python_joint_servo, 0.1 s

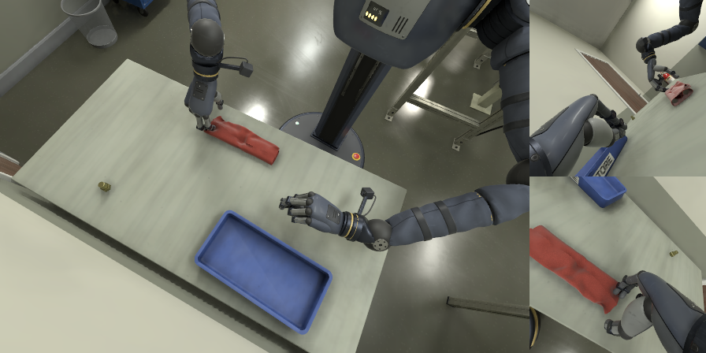R joints 33 59 -36 119 54 -85 37, 460 -281 910, -25 -3 -97, 96 12 -25, 47, tips 15 15 125, 24 78 126, 6 78 125, -10 40 66, -21 39 60. L joints 69 39 -103 78 -150 -43 -147, 578 27 931, 30 -77 -56, -4 57 -82, 0, tips 15 -43 125, 24 -50 125, 6 -49 125, -10 -41 62, -22 -40 56. Torso joints 707. Camera 756 48 1536, -33 -16 -93, -54 84 5
right.servo_j([0.573, 1.029, -0.633, 2.082, 0.943, -1.484, 0.641])
right.gripper.move(0.047)
right.move_thumb(0.015, 0.015, 0.125)
right.move_index(0.024, 0.078, 0.126)
right.move_middle(0.006, 0.078, 0.125)
right.move_ring(-0.010, 0.040, 0.066)
right.move_little(-0.021, 0.039, 0.060)
left.servo_j([1.210, 0.674, -1.799, 1.358, -2.622, -0.747, -2.562])
left.gripper.move(0.000)
left.move_thumb(0.015, -0.043, 0.125)
left.move_index(0.024, -0.050, 0.125)
left.move_middle(0.006, -0.049, 0.125)
left.move_ring(-0.010, -0.041, 0.062)
left.move_little(-0.022, -0.040, 0.056)
torso.move(0.707)

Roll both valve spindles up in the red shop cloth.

right.servo_j([0.560, 1.038, -0.632, 2.089, 0.940, -1.475, 0.645])
right.gripper.move(0.048)
right.move_index(0.024, 0.077, 0.125)
left.servo_j([1.211, 0.675, -1.799, 1.359, -2.622, -0.746, -2.562])
left.move_thumb(0.015, -0.049, 0.123)
left.move_index(0.023, -0.047, 0.124)
left.move_middle(0.006, -0.048, 0.124)
left.move_ring(-0.010, -0.041, 0.061)
left.move_little(-0.021, -0.040, 0.056)
